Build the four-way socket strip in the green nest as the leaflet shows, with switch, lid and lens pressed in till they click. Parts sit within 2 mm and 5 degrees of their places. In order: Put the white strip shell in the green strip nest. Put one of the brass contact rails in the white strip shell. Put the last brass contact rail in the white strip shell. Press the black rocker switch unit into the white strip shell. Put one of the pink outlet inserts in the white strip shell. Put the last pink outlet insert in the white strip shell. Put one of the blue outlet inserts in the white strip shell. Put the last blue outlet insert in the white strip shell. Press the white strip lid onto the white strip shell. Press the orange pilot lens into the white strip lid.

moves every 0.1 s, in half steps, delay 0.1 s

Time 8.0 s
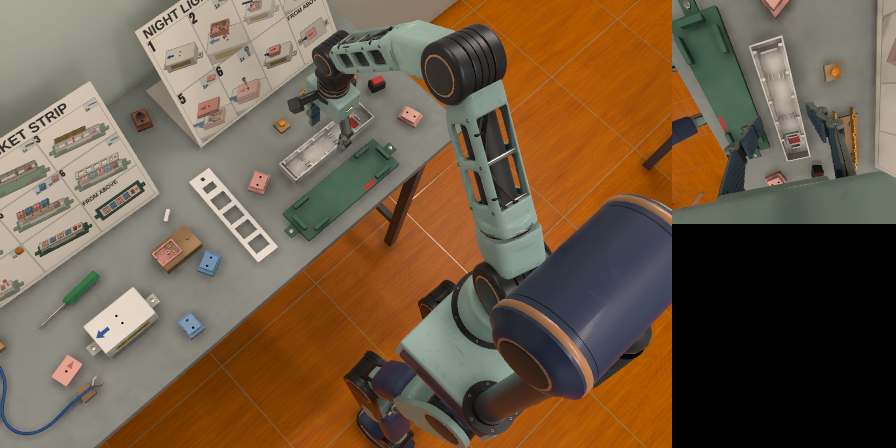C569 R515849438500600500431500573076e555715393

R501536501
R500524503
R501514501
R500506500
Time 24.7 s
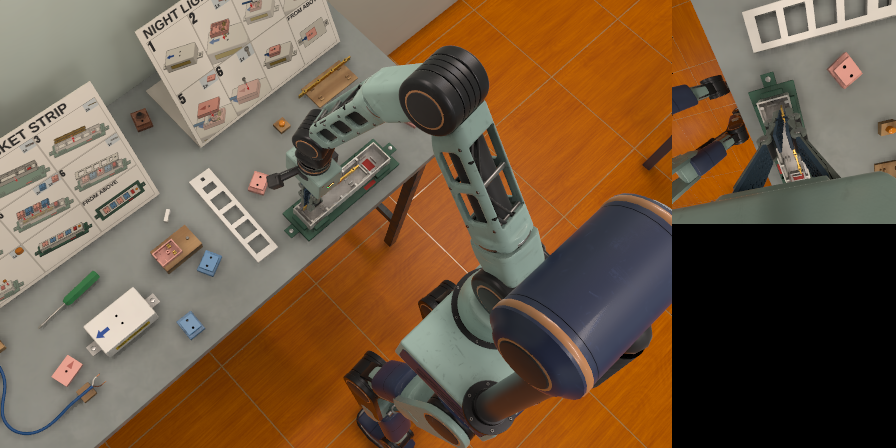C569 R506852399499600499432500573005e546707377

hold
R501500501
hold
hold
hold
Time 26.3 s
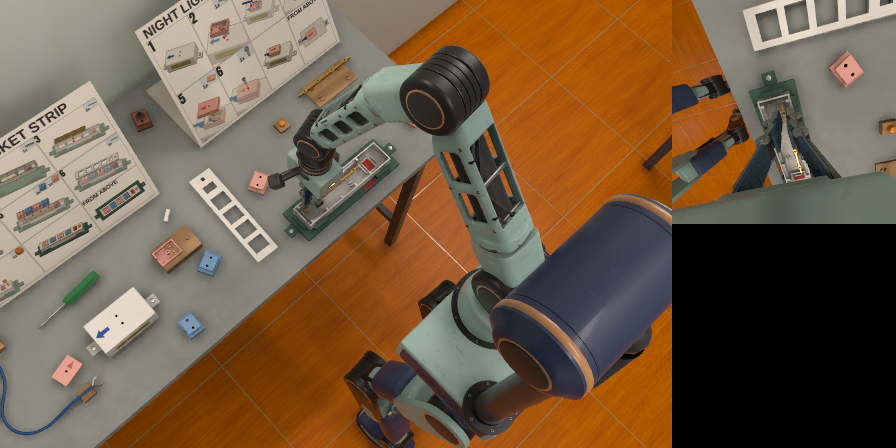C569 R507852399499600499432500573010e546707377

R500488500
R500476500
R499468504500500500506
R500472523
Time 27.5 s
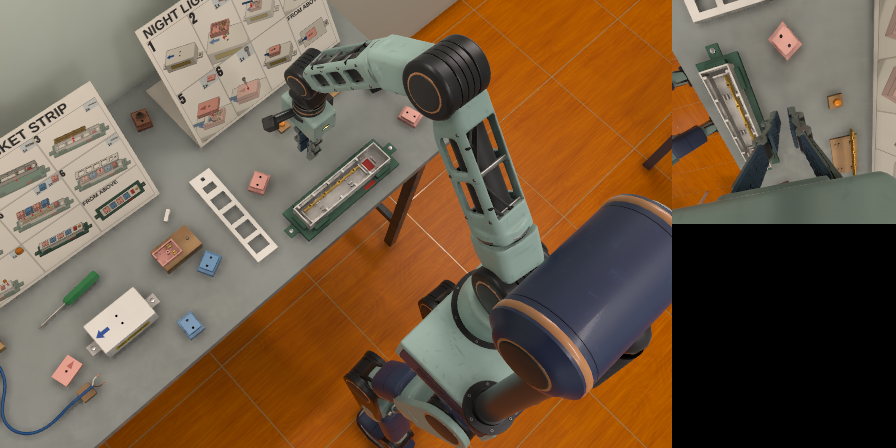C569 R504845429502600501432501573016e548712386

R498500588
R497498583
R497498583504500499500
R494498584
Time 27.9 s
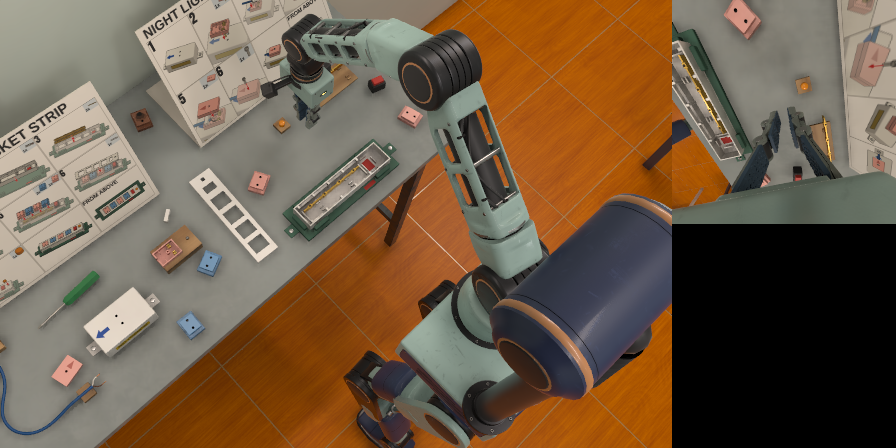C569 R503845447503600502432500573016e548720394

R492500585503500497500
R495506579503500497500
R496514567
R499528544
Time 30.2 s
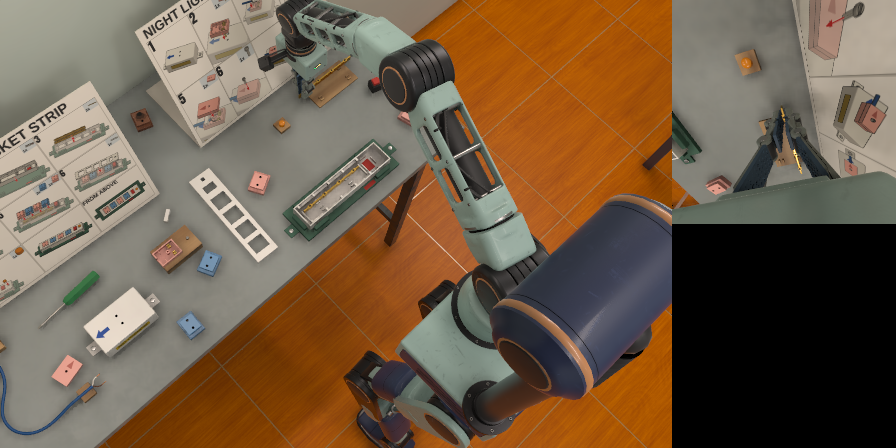C569 R502857469505600505432500573005e544742406

R500492500
R500484500
R500476500
R500468500
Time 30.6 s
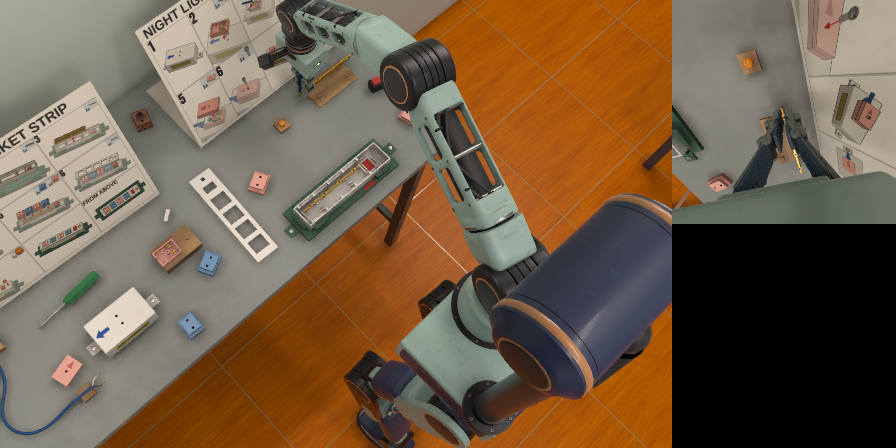C569 R502854469505600505432500573005e544741405

R500464500
R501460493
R503460483
R505472466
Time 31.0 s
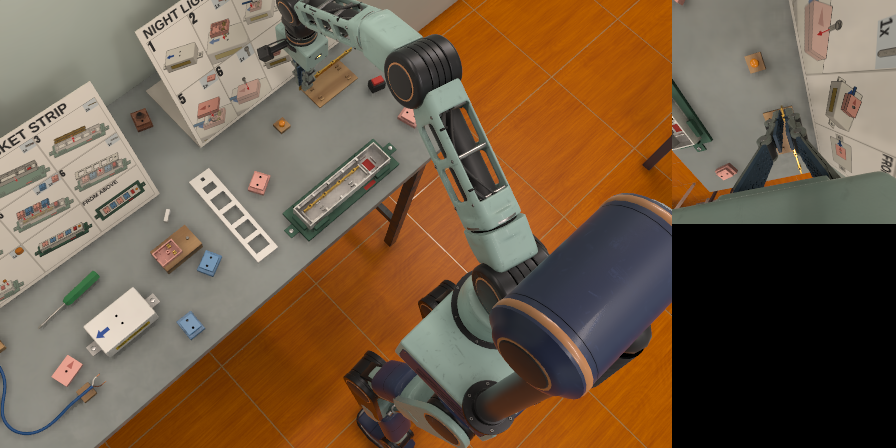C569 R502846468505600505432500573005e545736404

R507488448499500501500
R506498433
R508500429496500501500
R506500425
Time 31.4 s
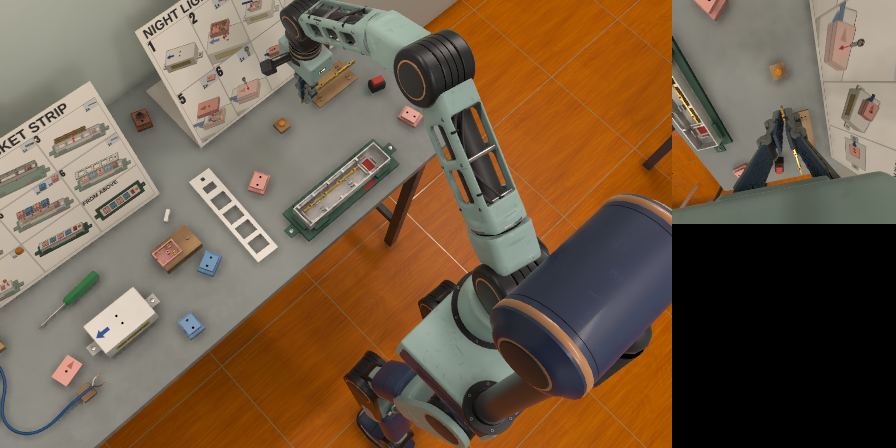C569 R504844457504600505432499573005e547726398

R509500422
R510498421497500500500
R509498425497500503500
R508502426
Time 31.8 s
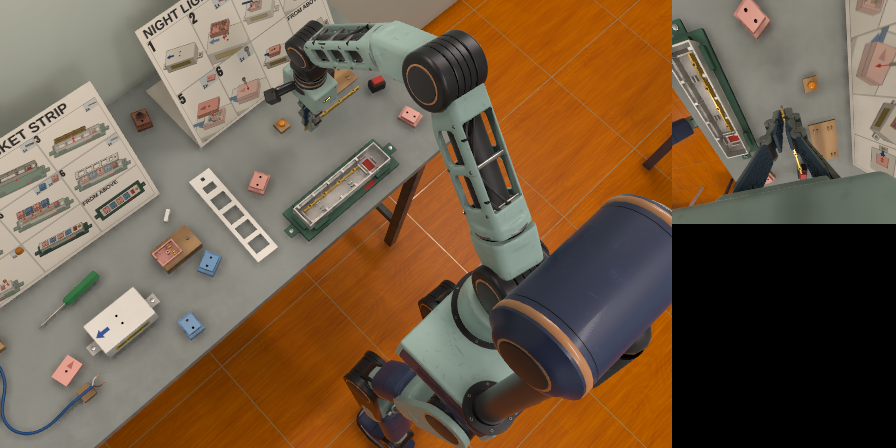C569 R506844440503600503432499573005e549716391

R506504428497500500500
R508504426497500500500
R508502426496500501500
R505502424
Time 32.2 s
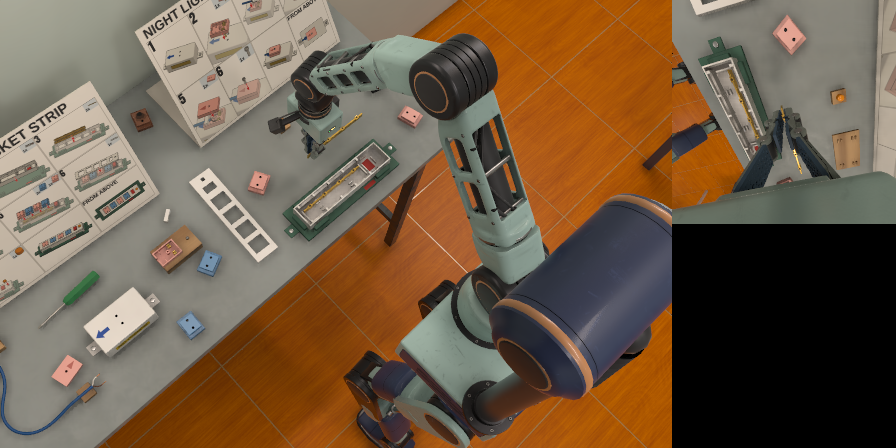C569 R508844424501600502432499573005e550710385

R501502422497500500500
R502502424499500501500
R505500426497500503500
R505498432
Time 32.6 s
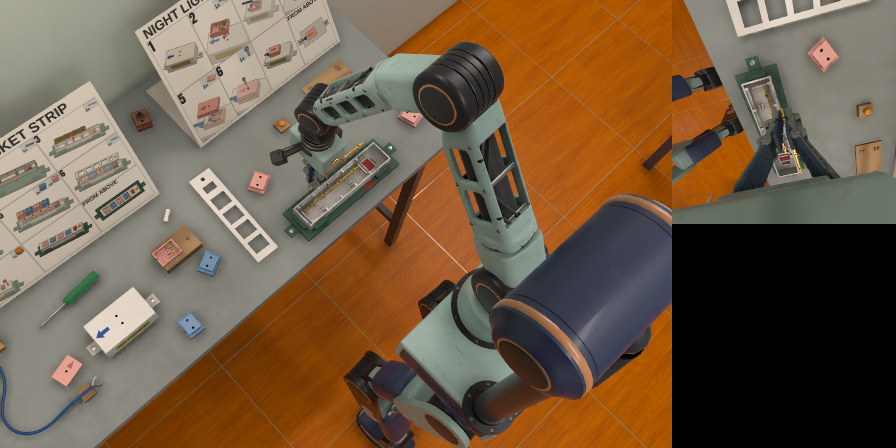C569 R508845407500600501432499573005e551704377

R504500442497500500500
R502508460
R501516479
R501520493
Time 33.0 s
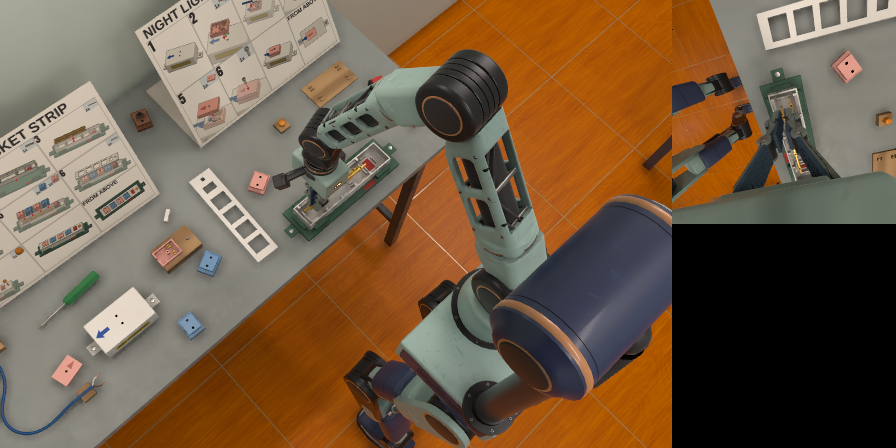C569 R509846396499600500432500573005e550701372

R501518499
R500514500
R500510500
R501508501
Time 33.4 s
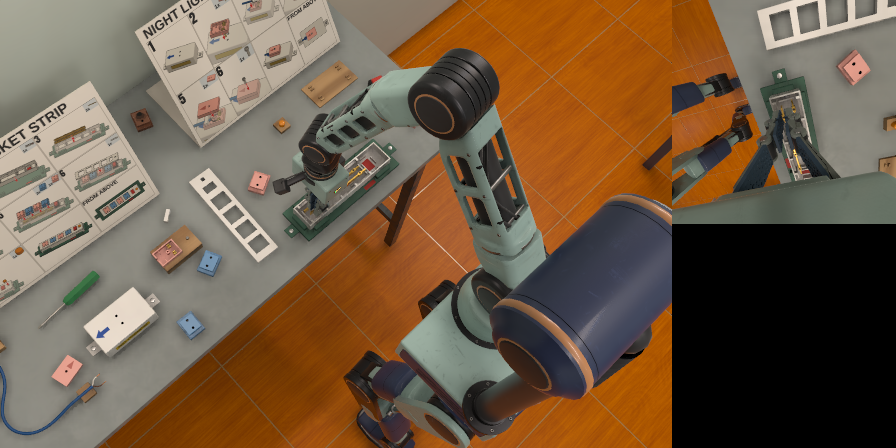C569 R509849396499600499432500573005e548703374

R501508501
hold
hold
hold
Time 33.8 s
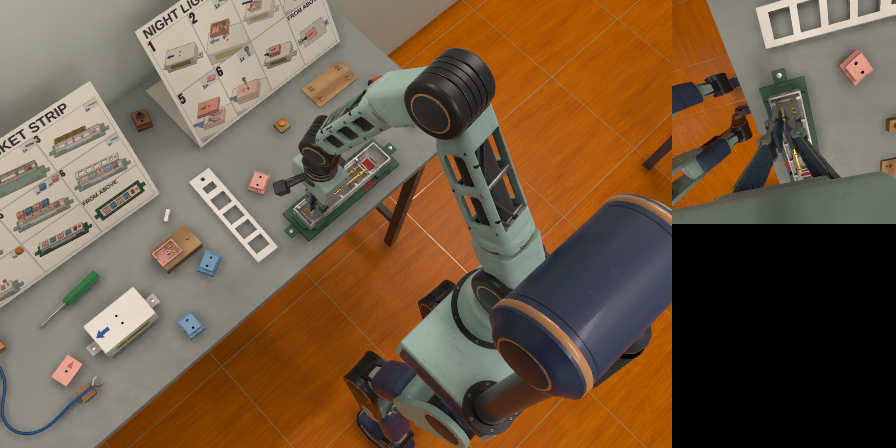C569 R509851396499600499432500573005e547704375

R500500497
R499500496
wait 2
R500502500
hold
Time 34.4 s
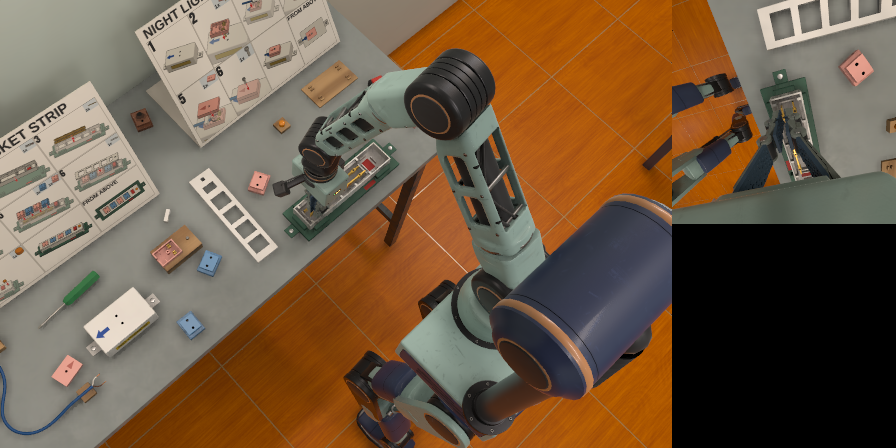C569 R509851395499600499432500573005e547704374

hold
hold
R500500503
hold
R499502501499500501500
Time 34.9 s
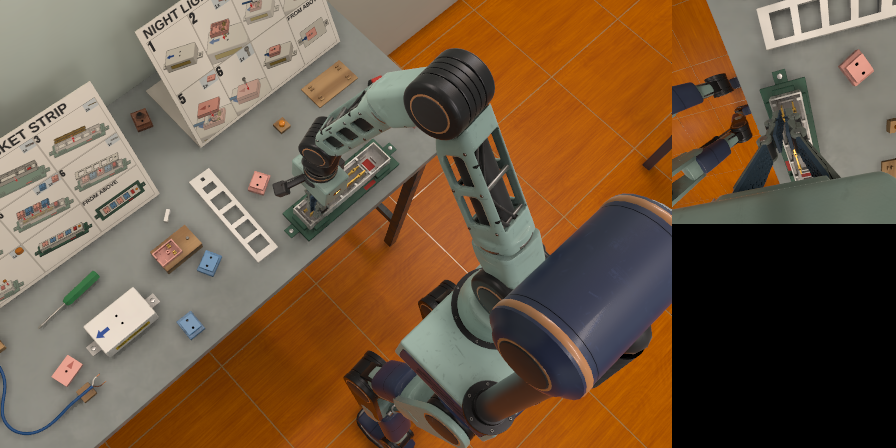C569 R509851396499600499432500573005e547704375

R500502500
R501504499
R501504499
hold
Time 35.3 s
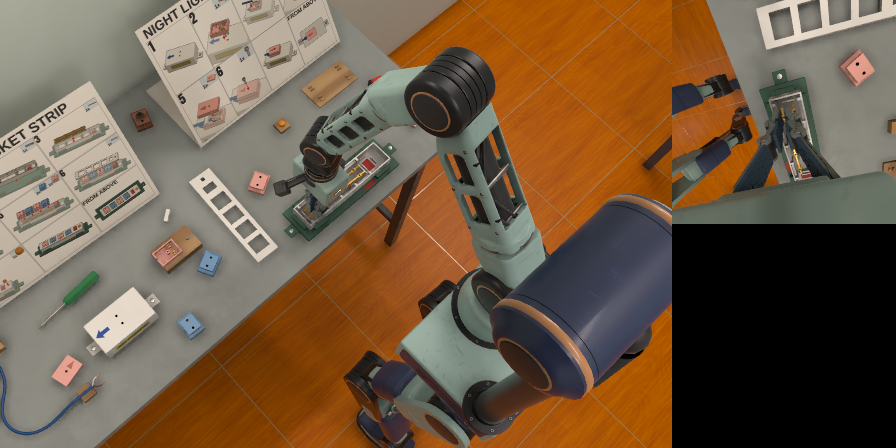C569 R509852396499600499432500573005e548705375

hold
R499500501
hold
hold
R500502500
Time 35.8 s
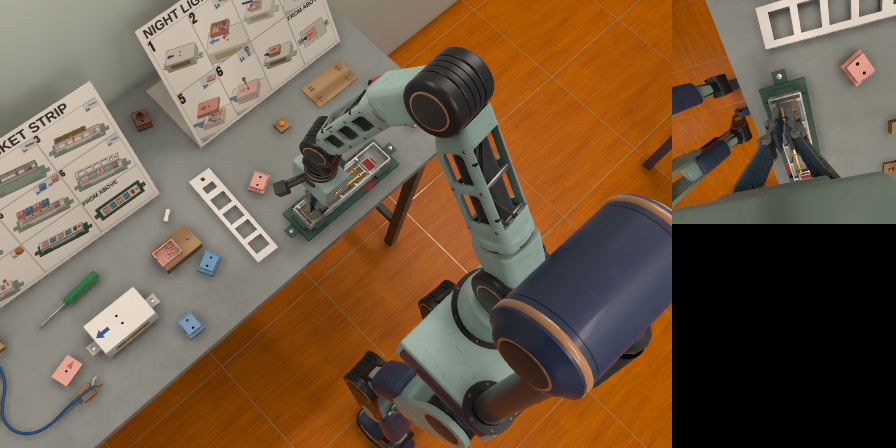C569 R509852396499600499432500573005e547705376

hold
hold
hold
R501500499
R501502499
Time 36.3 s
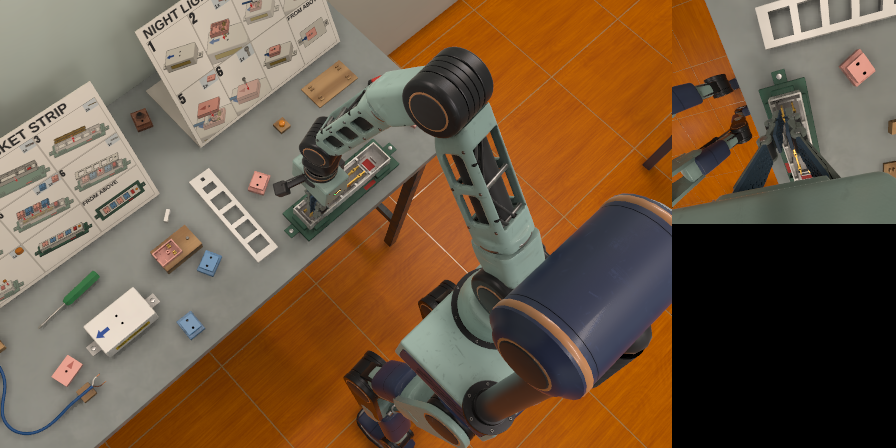C569 R509852396499600499432500573005e547705376

hold
hold
hold
R500500500500500500514
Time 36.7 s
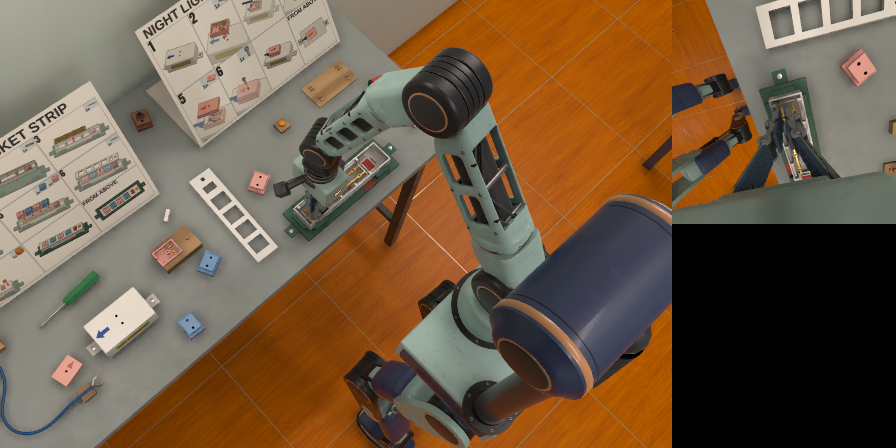C569 R509852396499600499432500573005e547705375

R500500500500500500504
hold
hold
hold
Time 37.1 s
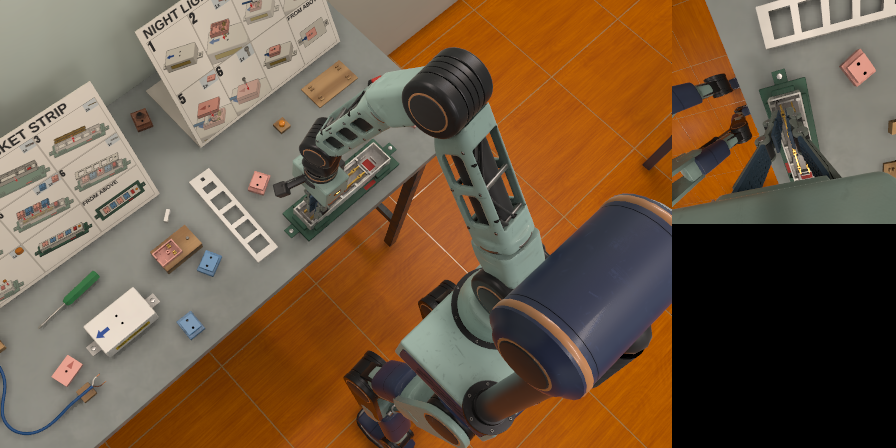C569 R509852396499600499432500573010e547705375

hold
R501496499
R501488499
R501474499
R503464503501500499530
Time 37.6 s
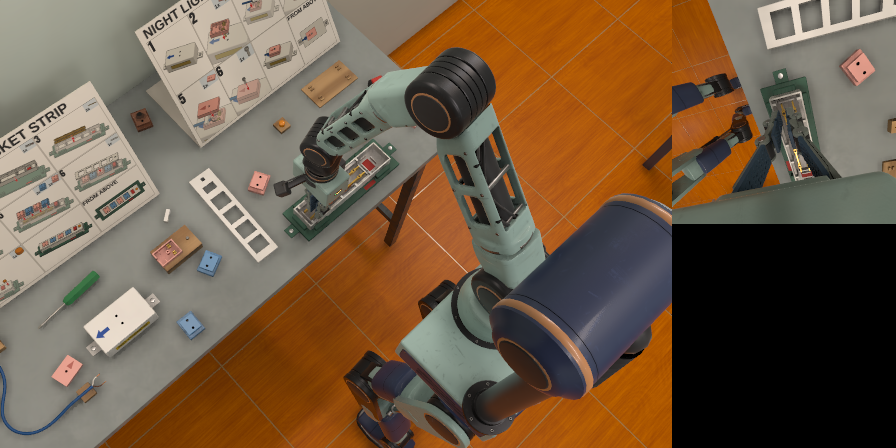C569 R510850395499600499432500573010e548704375

R507464513501502499500
R510470530501502499500
R522482552501504499500
R532494570500506500500
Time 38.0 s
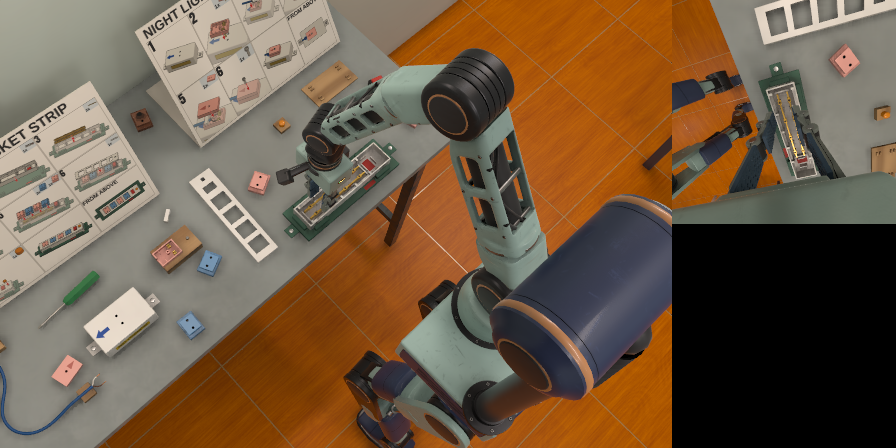C569 R511844398500600500432500574030e552701372

R536500580500508500500
R539500586500508500500e516514532
R538502584500508500500e514516534
R535504584500508500500
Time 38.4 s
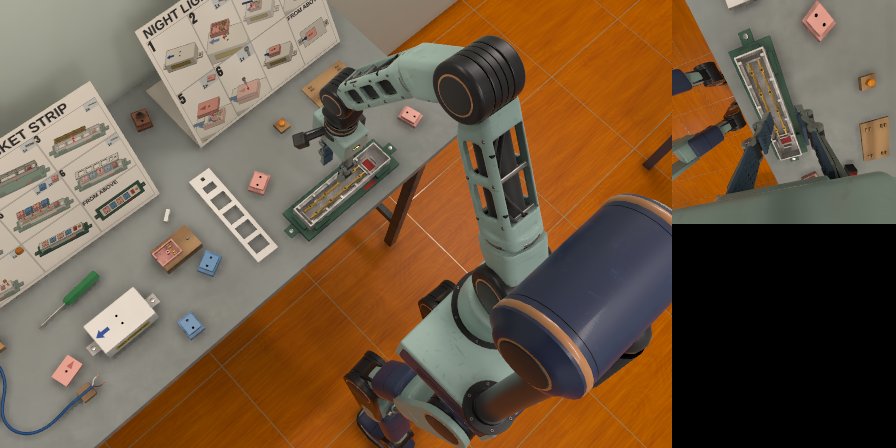C569 R519843418500600500437500578040e557703379

R533502583501508499500
R532500579501508499500
R532500579503506500500
R535500584501506501500
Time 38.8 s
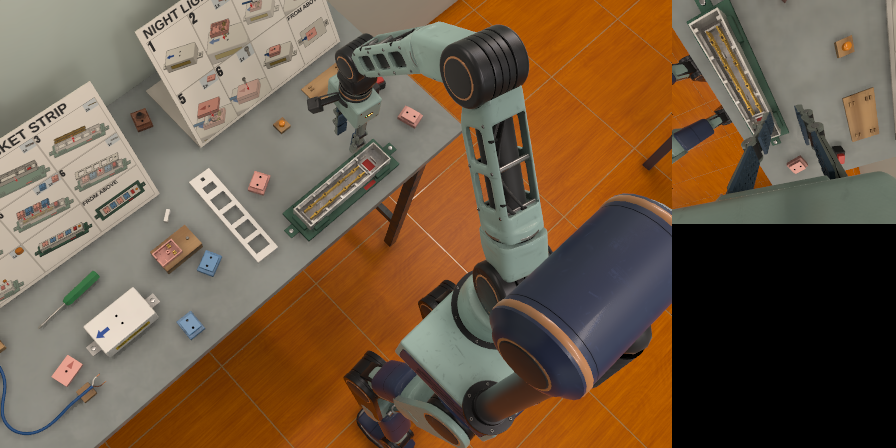C569 R526843436500600500442500581040e560707387

R536502586500508500500
R538502587500508500500
R538502584503508500500
R536500580503508500500
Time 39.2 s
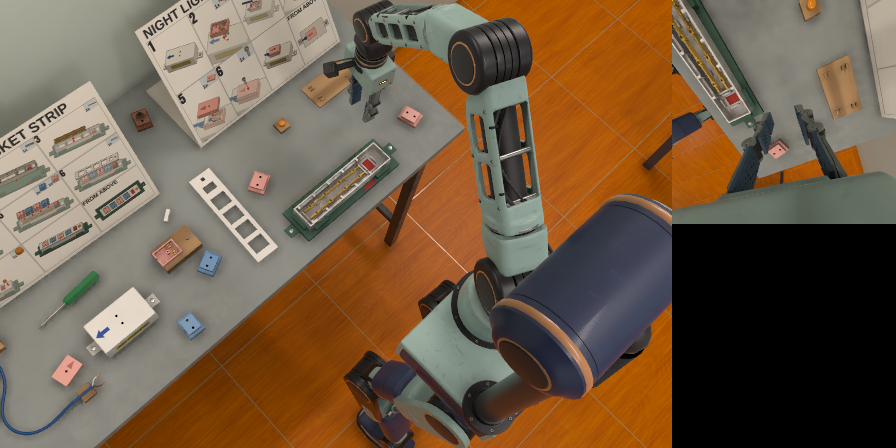C569 R534843454500600499446500584040e565714396

R533502577501508499500
R532506579500508500500
R528510566501506501500
R523512548503504500500
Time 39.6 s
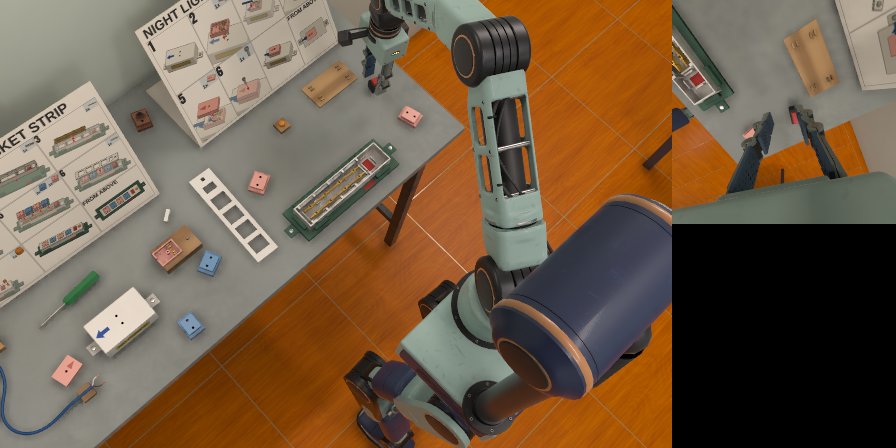C569 R541844472500600499451501587040e568723404

R512520525
R504528513
R501526504
R500516500
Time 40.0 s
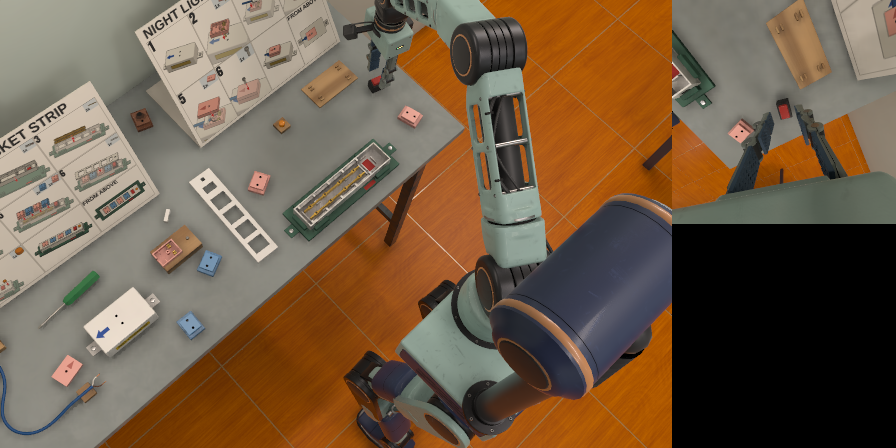C569 R544849477500600500452500588040e569729409

hold
hold
hold
R500502500
R500506500
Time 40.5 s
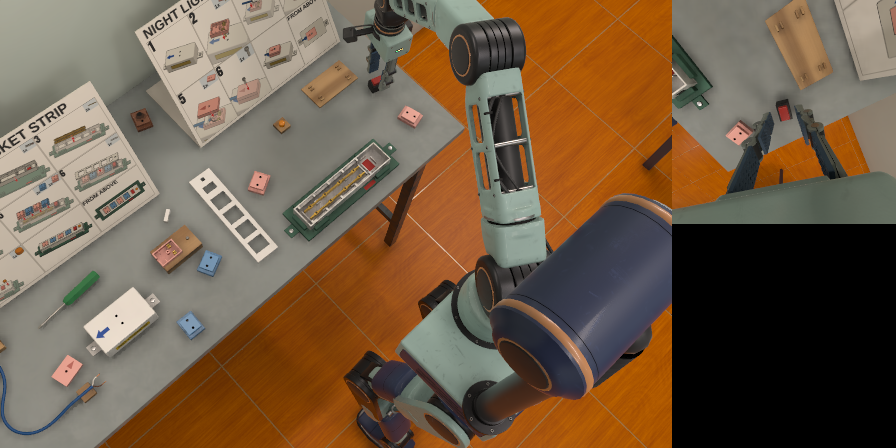C569 R544850476500600500452500588040e569730409

R499512499
R497516500
R497516500
R500514500500502500500
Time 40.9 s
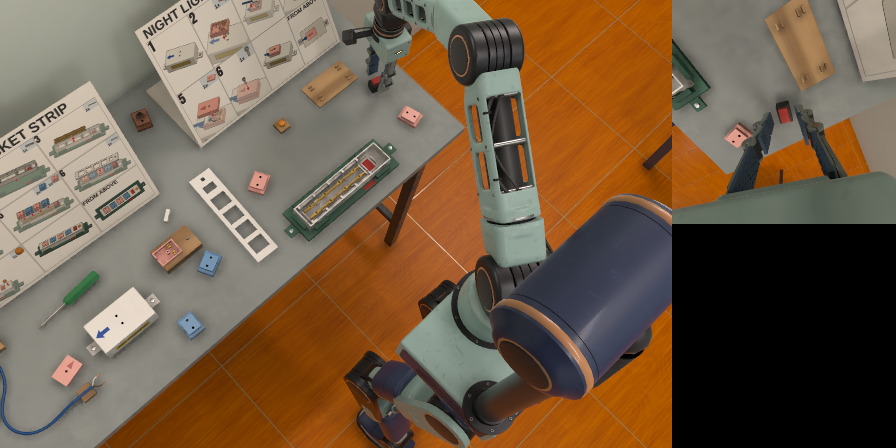C569 R543853476500600500452500588040e568731410

R501512499
R500508500
hold
hold
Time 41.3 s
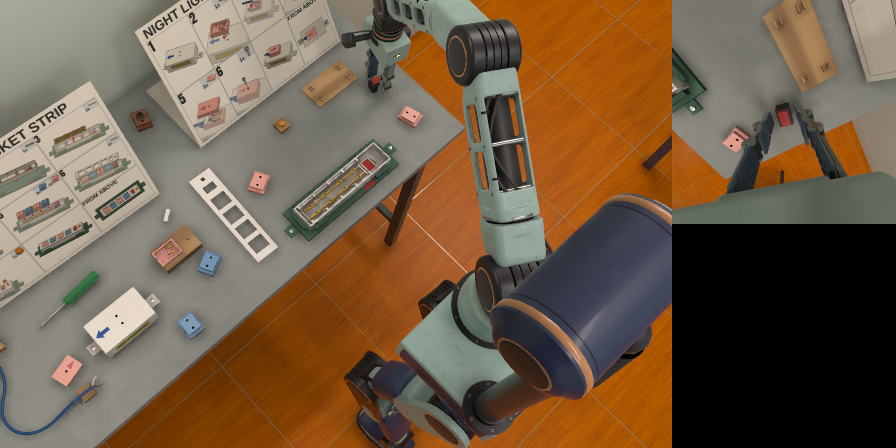C569 R543855476500600500453500588040e568733411

hold
R500500500500500500474
hold
hold
hold
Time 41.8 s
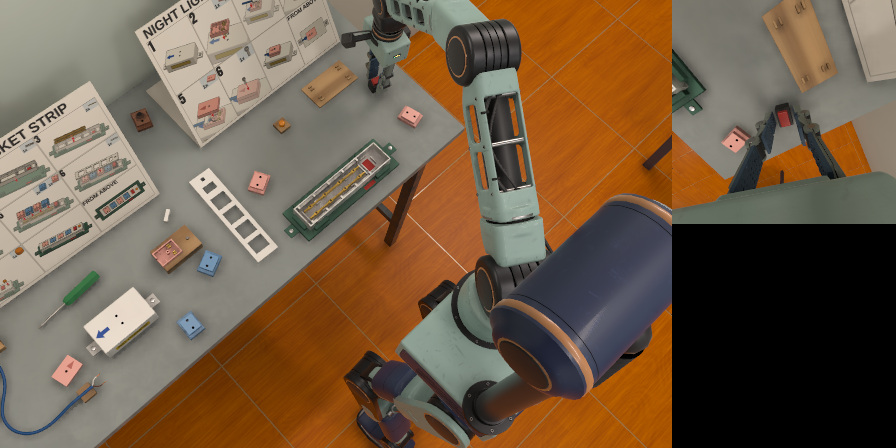C569 R543855476500600500453500588026e568733411

hold
hold
hold
hold
R500496500
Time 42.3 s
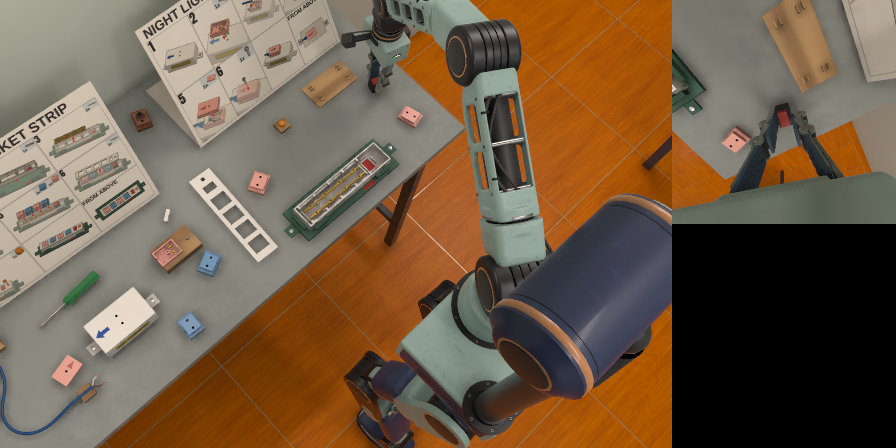C569 R543855476500600500453500588023e568733411

R500490500
R499478499
R499466499
R499456496
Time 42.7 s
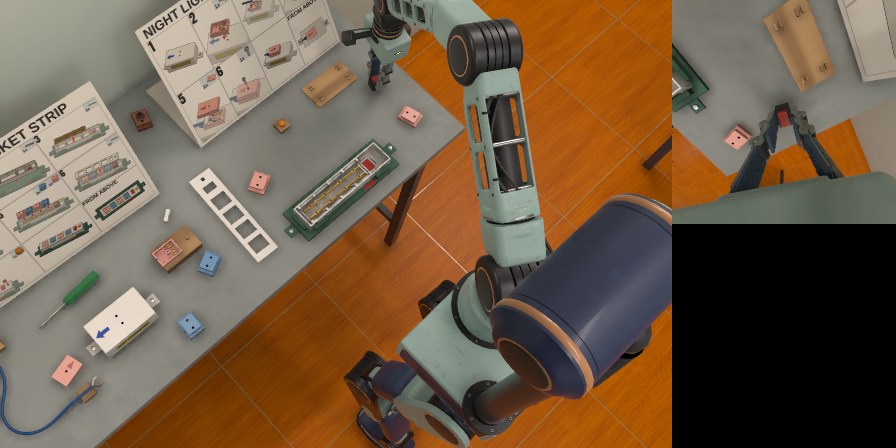C569 R543852476500600501453500588023e568731410

R500454492500502500500
R498464482500512500500
R498478470497524500500
R497492463497532500500
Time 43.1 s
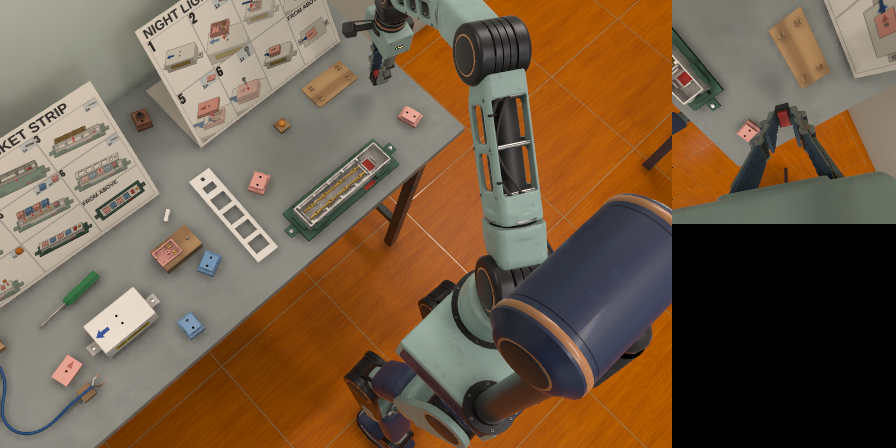C569 R543843473500600501459499591023e569724406

R497498458500534500500
R494498455500532500500
R492498453500534500500
R494498455499534499500
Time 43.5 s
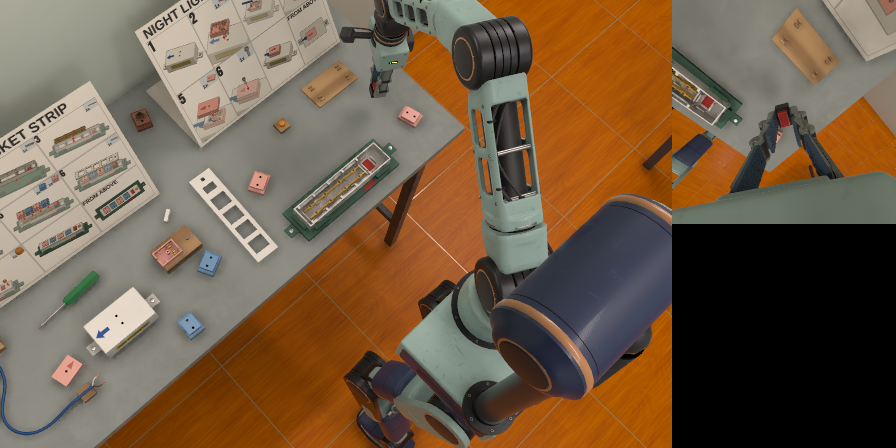C569 R542843464500600501483499598023e567718401

R494498455499532499500
R495500456500532500500
R494502455500534500500
R495500456497534500500
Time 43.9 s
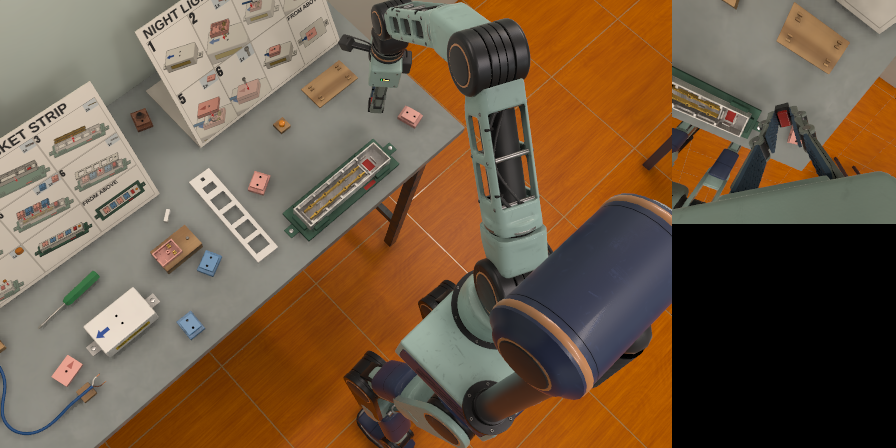C569 R541843454500600501508499600023e564713395

R494498455497534500500
R494498455500534500500
R492498456500532500500
R492498456499532499500
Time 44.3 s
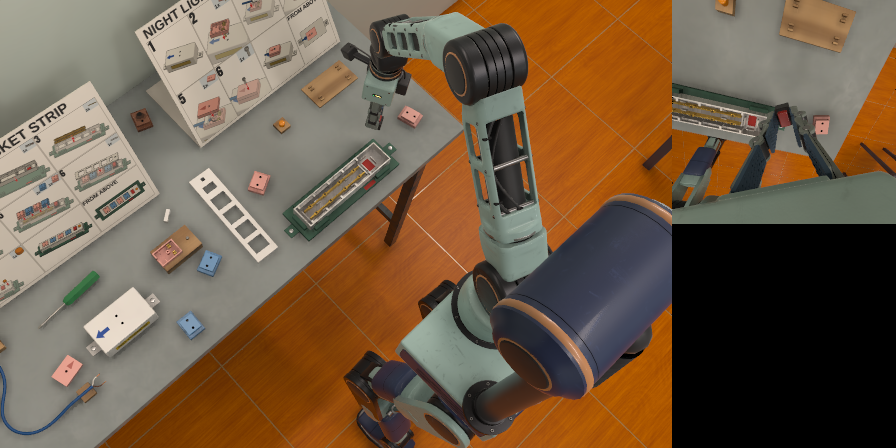C569 R540842444500600500533500594023e561708389

R492500456499534499500
R495500453500534500500
R497500452500532500500
R497500455500532500500
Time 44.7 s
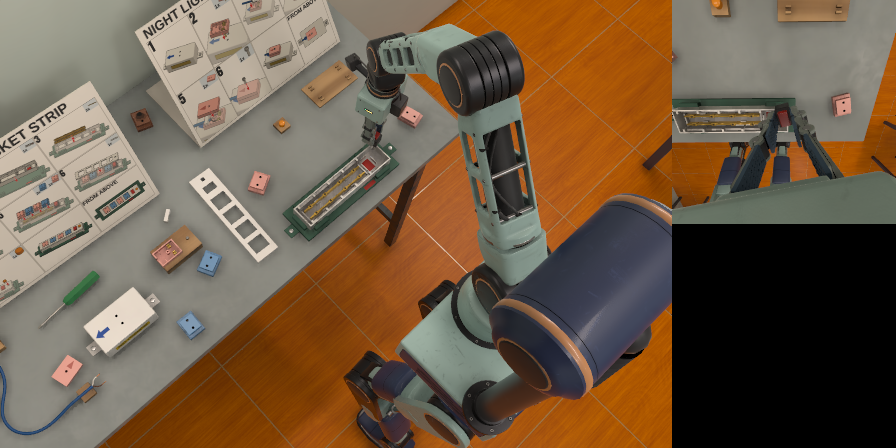C569 R538842434500600500556500583023e558705383

R494502460499530499500
R497508469499522499500
R498514479500516500500
R501518487
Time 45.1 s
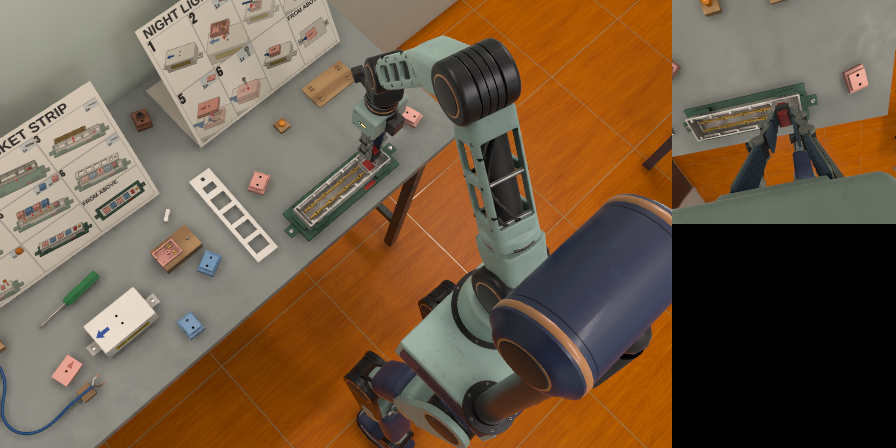C569 R538844426501600500571499571023e556702378

R501520496
R500520500
R500514500
R499510499
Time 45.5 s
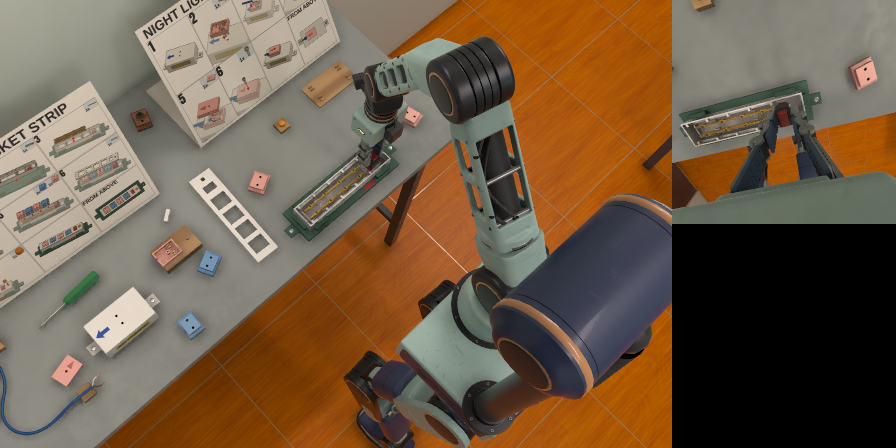C569 R538848425501600500573500569023e554704380

R499508501
R499506501
hold
hold
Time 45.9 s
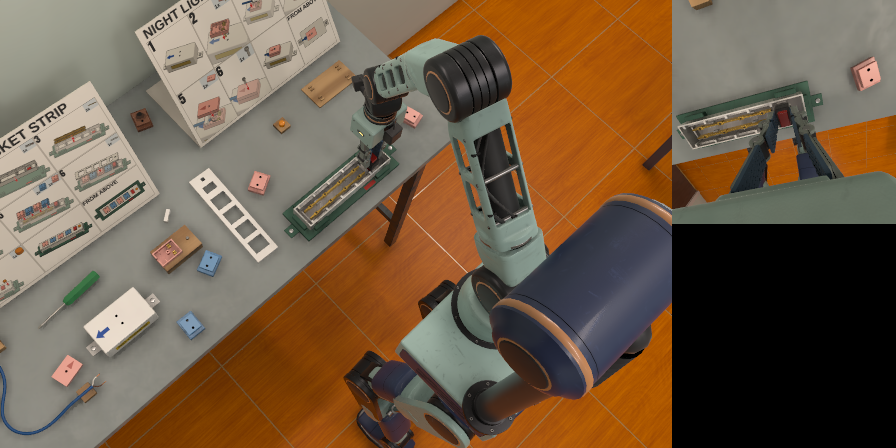C569 R538849425501600500573500569023e554705381

hold
R500502500
R500506500
R500510500
R499510501
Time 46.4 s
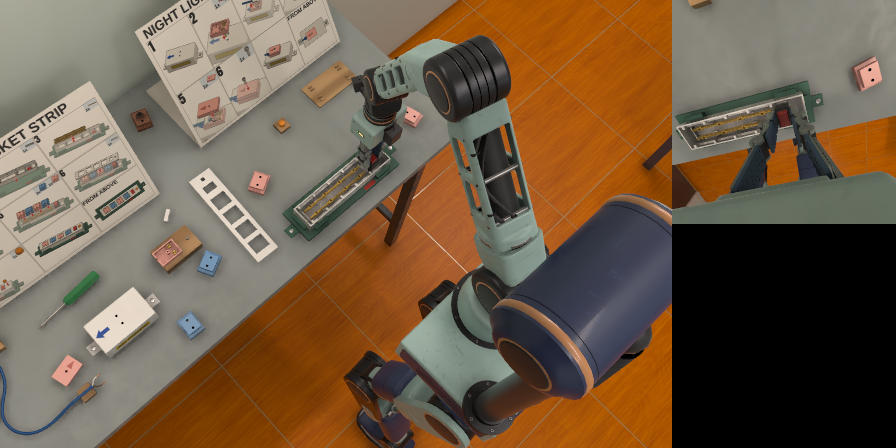C569 R538850425501600500572500569023e554706381

R500508503
R500508503
R499510501
R500510500
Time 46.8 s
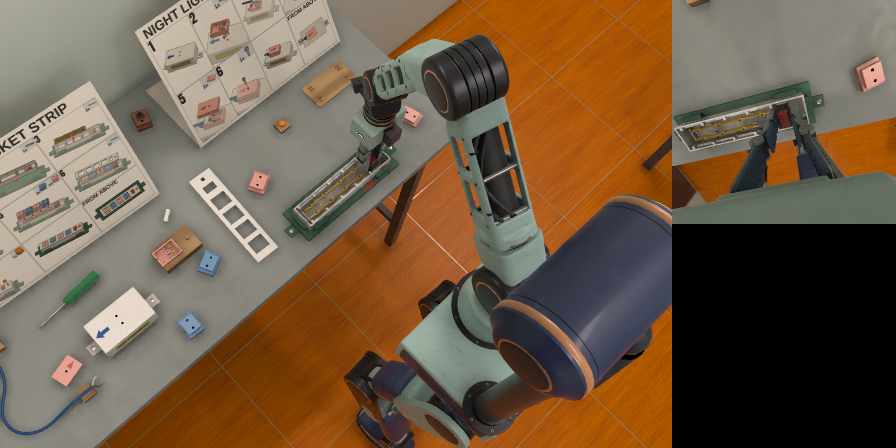C569 R537851425501600500572500569023e553706382

R500512500
R500512500
R500512500
R500512500
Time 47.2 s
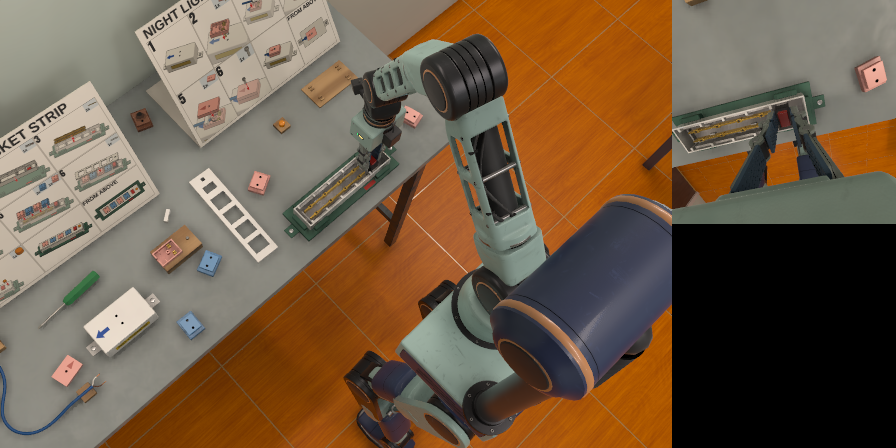C569 R537852425501600500572500569023e553707383

R499512501
R499512501
hold
R500514500
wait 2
R499512501
R499510501
R499508501
R500504500
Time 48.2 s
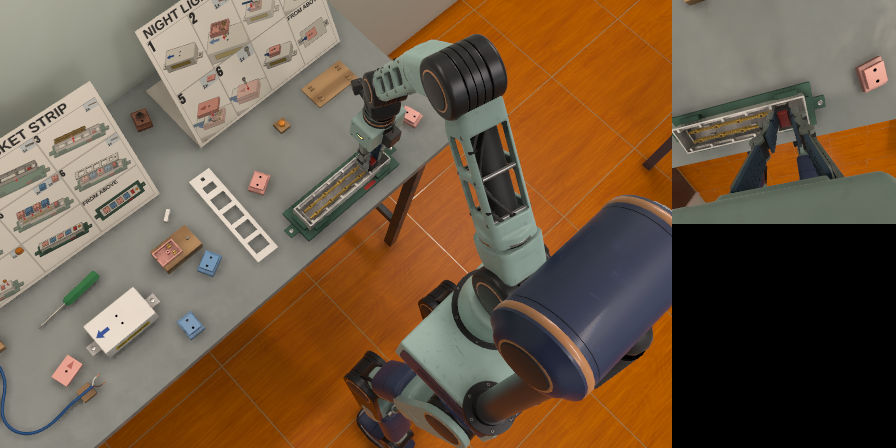C569 R537852425501600500572500569023e553707383

R499500499
R499498499
R499496499
R500496500
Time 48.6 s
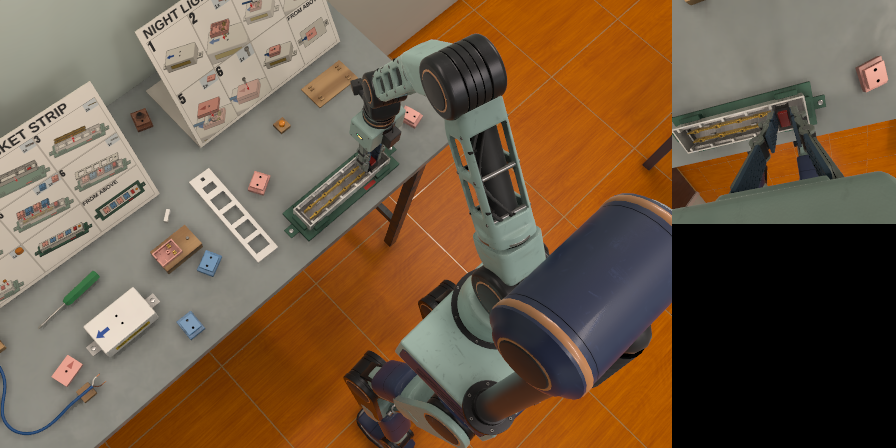C569 R537852425501600500572500569023e553707383

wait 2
R500500500
R501502501
hold
R499504501
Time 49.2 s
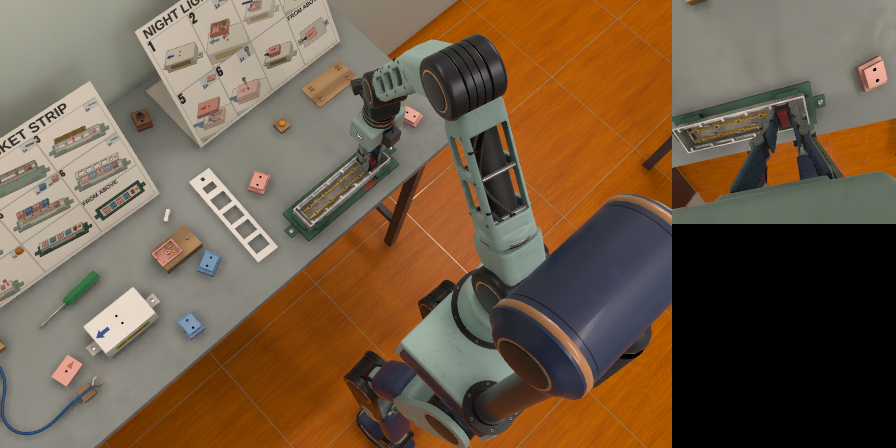C569 R537852425501600500572500569023e553707383

hold
R500502500500502500514
R500502500500502500510
hold
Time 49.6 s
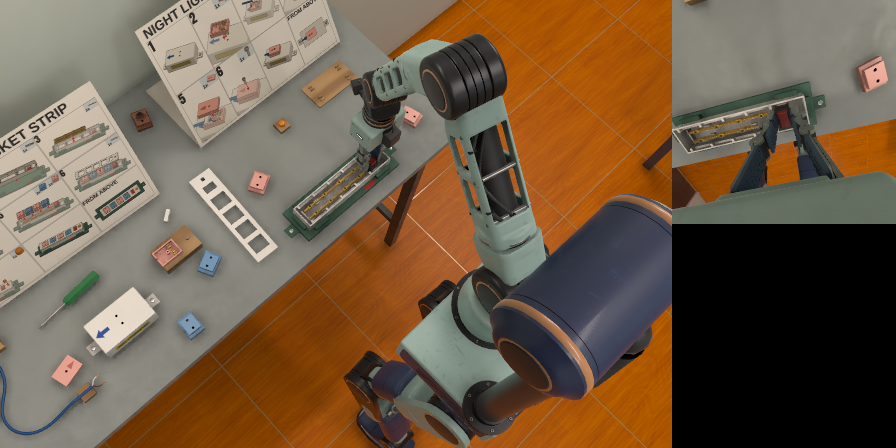C569 R537852425501600500573500569023e553707383

hold
hold
hold
R500496500
R501488501
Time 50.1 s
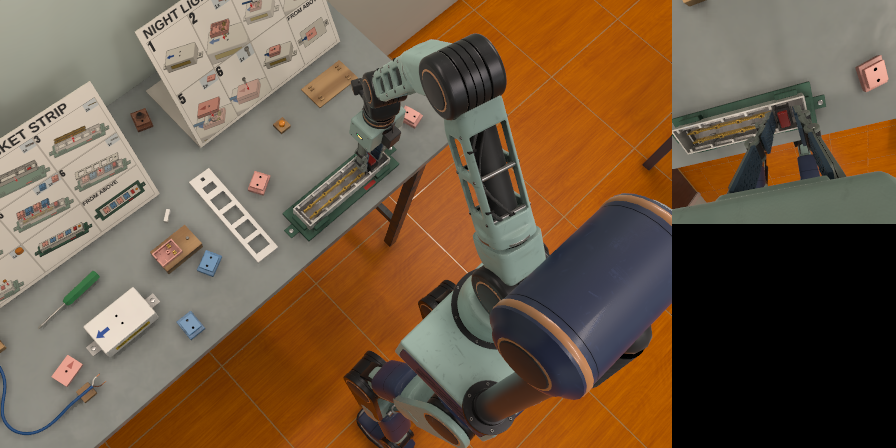C569 R537853425501600500573500568033e553707383

R501476501
R503468503500498500513
R511468511500496500500
R521474524500494500500e516490496
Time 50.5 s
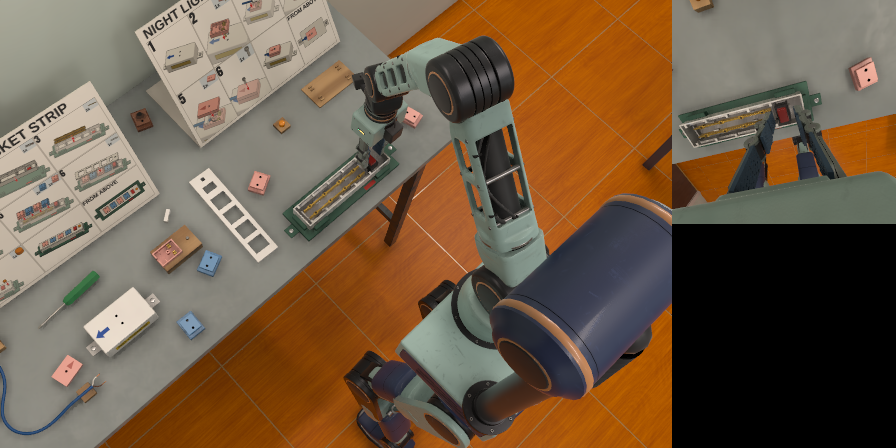C569 R538847426501600500572500569039e554705380

R537484542500490500500e519500513
R549496556500486500500e527510529
R553500563500486500500e530516538
R550500566500486500500e529520536
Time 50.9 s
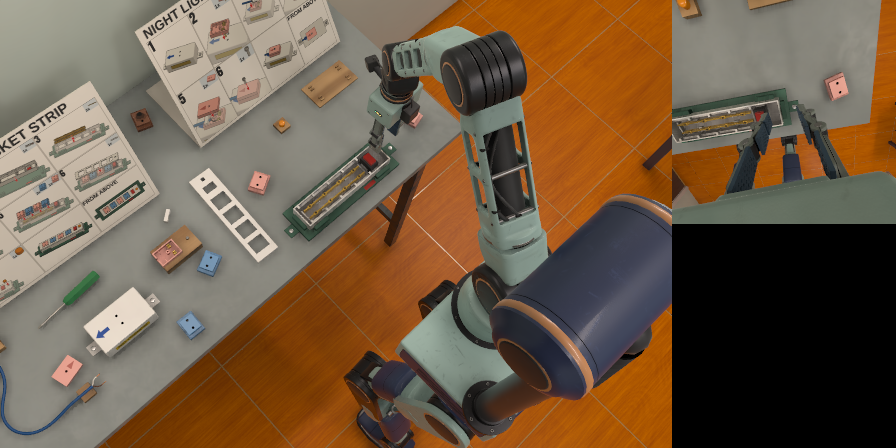C569 R547844436500600500566500575046e559704383

R549502565500484500500e527522538
R550504566500484500500
R546506565500486500500
R540512556501488499500
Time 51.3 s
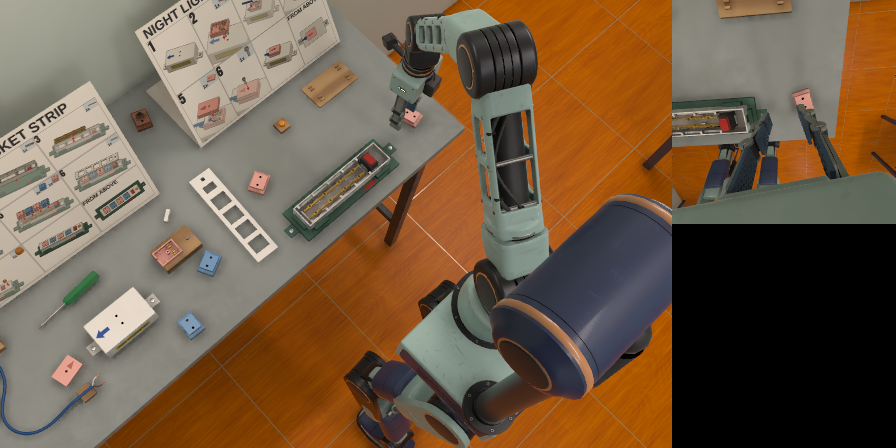C569 R557845451500600499557500582046e565709391

R526526536503492500500
R511536517
R503536506
R501532499
